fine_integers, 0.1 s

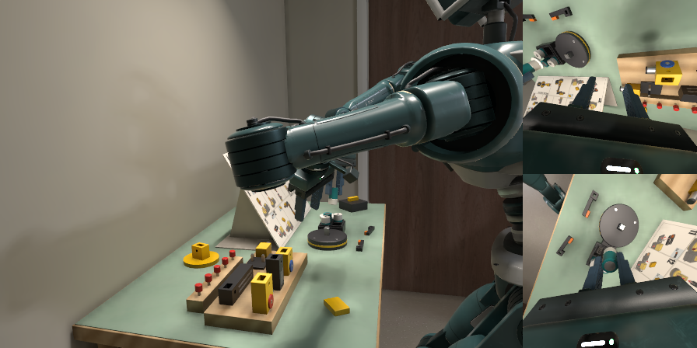R 426 -120 895, -3 23 -97, 48 85 19, 25. L 382 110 904, 32 -28 -91, 15 96 -24, 50. Base. Camera -75 899 1164, 59 -79 -18, -81 -59 -5
42645,-12040,89524,-7551,-29437,-3309,2464,38204,10986,90369,1507,27693,-3770,4965,0,0,0

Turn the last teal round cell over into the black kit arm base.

42372,-12843,88754,-7336,-30245,-1094,33,37279,11595,89717,674,28314,-1737,4965,-3,3,0
